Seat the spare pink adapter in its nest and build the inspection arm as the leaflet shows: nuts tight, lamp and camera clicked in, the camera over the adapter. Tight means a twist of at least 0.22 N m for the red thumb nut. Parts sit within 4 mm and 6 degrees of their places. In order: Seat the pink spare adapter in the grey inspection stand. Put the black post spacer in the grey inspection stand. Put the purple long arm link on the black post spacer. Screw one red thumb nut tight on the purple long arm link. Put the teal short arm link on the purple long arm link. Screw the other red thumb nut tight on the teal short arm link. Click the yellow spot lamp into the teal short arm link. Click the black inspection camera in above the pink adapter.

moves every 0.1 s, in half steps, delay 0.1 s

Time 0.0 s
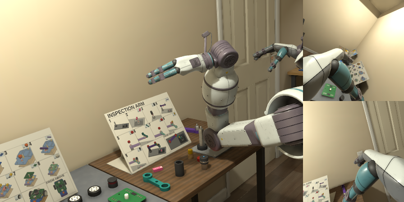C516 R633583672415553499478466592119t521486652i530630654m506630655e736667652 L502563567418537544550509586119t521513652i530370654m506370654e562651612

hold
R500496500 L500496500e514492507
R501484497e516478499 L502486499e541474519
R501468497e524458496 L502470499e560456526
R503456498e526446495 L503458498e565444523
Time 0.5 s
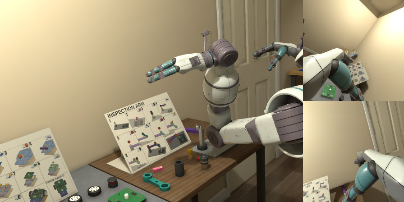C516 R633579672415553499478466592119t521486652i530630654m506630655e739662652 L502560567418537544550509586119t521514652i530370654m506370654e569645616

R503448498e521440496 L502450496e558434520
R500444500e517438501 L499446498e551430517
R498446501e514442500 L498446501e542436513
R500454500501500502500e512450497 L500454500e535446506
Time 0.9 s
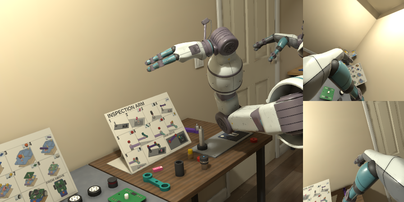C516 R633567672415553499478466592119t521486652i530630654m506630655e742649652 L502548567418537544550509586119t521514652i530370654m506370654e580630620

R502458499e511456495 L500458500e531452504
R500458500e509456496 L501458502501500502500e531454504
R500462500e508456495 L500460500e529456500
R500460500e508454495 L500462500e527454502
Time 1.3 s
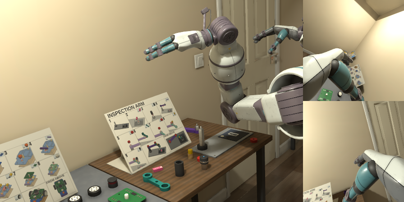C516 R633558672415552499478466591119t521486652i530630654m506630655e744639651 L502539567418536544550509586119t521514652i530370654m506370654e587620621

R501460502e508456495 L500462500e527454502
R501460502e508456495 L500462500e529454500
R500464500e510456493 L500462500e531454499
R500464500e512456492 L499464503e533454500
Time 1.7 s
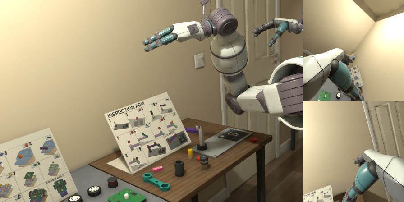C516 R633550672415552499478466591119t521486652i530630654m506630655e746630650 L502531567418536544550509586119t521514652i530370654m506370654e593609621

R498472501e514462489 L499470503e537460498
R499486503499500498500e515472483 L499484503499500498500e539472494
R499498503e511488488 L499496503e528488499
L499502503e514498500
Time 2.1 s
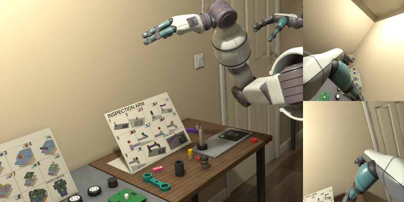C516 R633546672415553499478466591119t521486652i530630654m506630655e749624647 L502527567418537544550508586119t521514652i530370654m506370654e600603620

hold
R500496500
hold
L501498497
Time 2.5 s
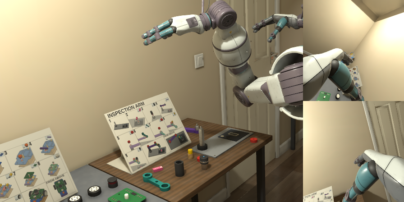C516 R633547672415553499478466592119t521486652i530630654m506630655e749624647 L502527567418537544550509586119t521514652i530370654m506370654e600603620

L500498496500498500500
L493496490498496501500
L486492483498494501500
L480488473500492500500
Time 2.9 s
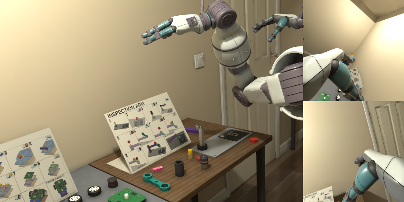C516 R633547672415553499478466592119t521486652i530630654m506630655e749624647 L501526565417537541548510587119t521514652i530370654m506370654e598603620

L476486463500488500500
L472482454498486501500
L469480444498484501500
L465478435497480499500
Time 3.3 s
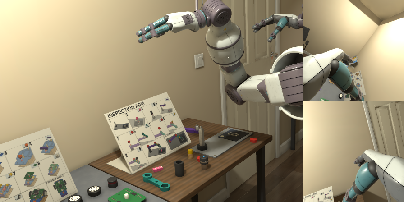C516 R633547672415553499478466592119t521486652i530630654m506630655e749624647 L495523555413537533539510591119t521514652i530370654m506370654e588598620

L464478426499478498500
L463476417499476498500
L463476405499474498500
L462478396499474498500
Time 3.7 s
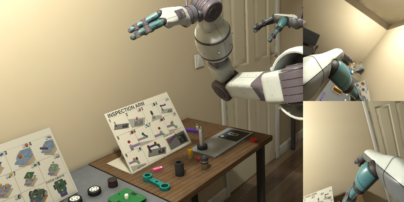C516 R633547672415553499478466592119t521486652i530630654m506630655e749624647 L486518537410539517523511597119t521514652i530370654m506370654e572591617

L463480388501474497500
L468480380501472494500
L471484374501470494500
L475490369503470493500e412450456
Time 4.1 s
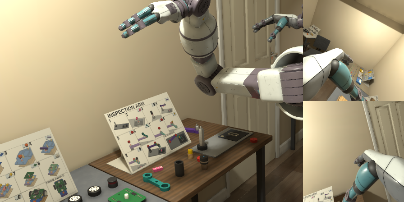C516 R633547672415553499478466591119t521486652i530630654m506630655e749624647 L479514511409542499504510599119t521514652i530370654m506370654e552581610

L480496363503470493500e416448452
L487498361505472492500
L491504361503472491500
L495510363505474490500e423452436
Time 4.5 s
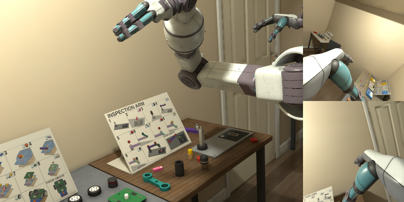C516 R633547672415552499478466591119t521486652i530630654m506630655e749624648 L476514481414549482484507598119t521514652i530370654m506370654e534569598

L500518364505474490500e432452435
L506522370508476490500
L511526376508478490500
L512528383505480490500e446470435
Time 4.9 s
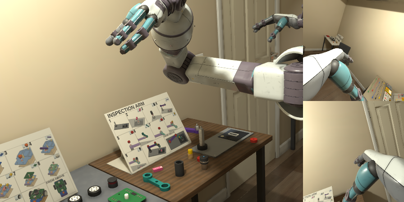C516 R633547672415553499478466591119t521486652i530630654m506630655e749624648 L477519452423557471467503594119t521514652i530370654m506370654e519559584

L513530391505482490500e454468437
L515532402508482490500e459472441
L519534412506484491500e464480445
L517532423506488491500e468482447
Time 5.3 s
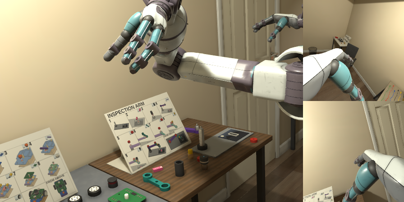C516 R633547672415553499478466591119t521486652i530630654m506630655e749624647 L480526430431564465456502590119t521514652i530370654m506370654e510553571

L515528435506490494500e474484452
L513524446504490495500e480490461
L512520459504492495500
L509516470
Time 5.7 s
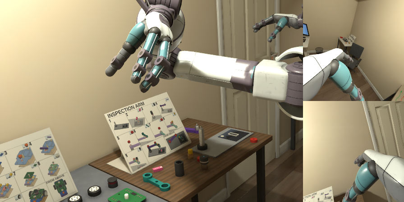C516 R633547672415553499478466591119t521486652i530630654m506630655e749624648 L483531418437568463450500587119t521514652i530370654m506370654e506550562

L505510482501498497500
hold
hold
hold
